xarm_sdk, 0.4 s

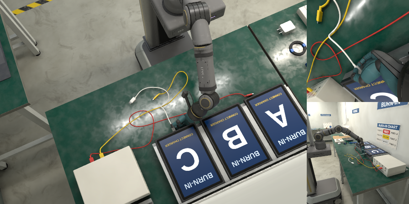R 576 -277 824, 9 -98 -20, 3 20 -98, 0, tips 17 31 90, 16 45 92, 6 38 53. Base. Camera 877 -395 2081, -33 7 -94, 40 91 -7
arm.set_servo_cartesian([575.9, -277.0, 823.5, -101.3, 2.7, -175.4])
arm.set_gripper_position(0)
arm.move_thumb(16.8, 31.0, 89.8)
arm.move_index(15.6, 45.0, 92.3)
arm.move_middle(5.7, 38.4, 52.8)
base.move(0.0, 0.0, 0.0)

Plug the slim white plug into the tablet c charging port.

arm.set_servo_cartesian([574.5, -276.2, 823.8, -101.3, 2.7, -175.7])
arm.set_gripper_position(100)
arm.move_thumb(16.0, 21.8, 90.5)
arm.move_index(14.5, 54.9, 91.6)
arm.move_middle(5.7, 37.4, 55.3)
base.move(0.1, 0.0, 0.0)
